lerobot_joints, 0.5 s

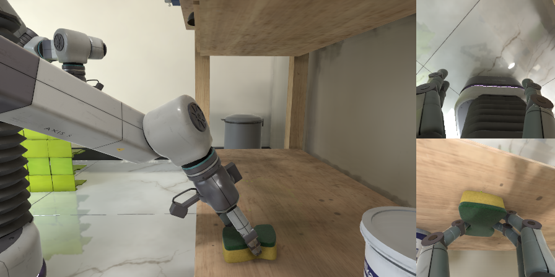R joints -4 28 -4 101 -5 -42 -34, 477 -482 26, 44 -24 -87, 49 87 0, 38, tips 0 -34 146, 12 23 147, -12 19 146. L joints 72 40 -82 119 -134 87 -12, 407 78 178, 0 0 -100, 0 -100 0, 126, tips 0 75 145, 12 -74 147, -12 -74 147. Torso joints 5. Camera 139 -709 278, 72 67 -18, 69 -73 0
{"right_j1.pos": -3.8, "right_j2.pos": 27.7, "right_j3.pos": -4.3, "right_j4.pos": 101.0, "right_j5.pos": -5.5, "right_j6.pos": -42.5, "right_j7.pos": -33.8, "right_grip.pos": 30, "right_thumb_x.pos": 0.0, "right_thumb_y.pos": -34.0, "right_thumb_z.pos": 145.6, "right_index_x.pos": 11.5, "right_index_y.pos": 23.4, "right_index_z.pos": 146.9, "right_middle_x.pos": -11.5, "right_middle_y.pos": 18.7, "right_middle_z.pos": 146.4, "left_j1.pos": 72.4, "left_j2.pos": 39.5, "left_j3.pos": -81.7, "left_j4.pos": 119.0, "left_j5.pos": -133.7, "left_j6.pos": 87.1, "left_j7.pos": -12.2, "left_grip.pos": 100, "left_thumb_x.pos": 0.0, "left_thumb_y.pos": 75.1, "left_thumb_z.pos": 145.4, "left_index_x.pos": 11.5, "left_index_y.pos": -74.1, "left_index_z.pos": 146.5, "left_middle_x.pos": -11.5, "left_middle_y.pos": -74.1, "left_middle_z.pos": 146.5, "t1.pos": 5.0}

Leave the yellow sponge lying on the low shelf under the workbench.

{"right_j1.pos": -3.9, "right_j2.pos": 27.8, "right_j3.pos": -4.3, "right_j4.pos": 101.0, "right_j5.pos": -5.3, "right_j6.pos": -42.6, "right_j7.pos": -33.7, "right_grip.pos": 20, "right_thumb_x.pos": 0.0, "right_thumb_y.pos": -30.5, "right_thumb_z.pos": 145.1, "right_index_x.pos": 11.5, "right_index_y.pos": 19.3, "right_index_z.pos": 146.1, "right_middle_x.pos": -11.5, "right_middle_y.pos": 16.7, "right_middle_z.pos": 146.4, "left_j1.pos": 72.4, "left_j2.pos": 39.5, "left_j3.pos": -81.7, "left_j4.pos": 119.0, "left_j5.pos": -133.7, "left_j6.pos": 87.2, "left_j7.pos": -12.2, "left_grip.pos": 100, "left_thumb_x.pos": 0.0, "left_thumb_y.pos": 75.2, "left_thumb_z.pos": 145.4, "left_index_x.pos": 11.5, "left_index_y.pos": -74.1, "left_index_z.pos": 146.5, "left_middle_x.pos": -11.5, "left_middle_y.pos": -74.1, "left_middle_z.pos": 146.5, "t1.pos": 4.8}
